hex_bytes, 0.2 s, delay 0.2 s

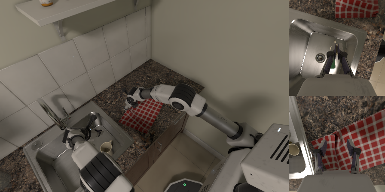R -132 850 620, -25 93 27, 74 0 67, 60. L -286 795 396, 27 83 49, 87 0 -49, 4. Camera 1835, -3 76 64, 100 3 0

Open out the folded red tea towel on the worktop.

7E57FC8C7804807801604800800800800800800ED4
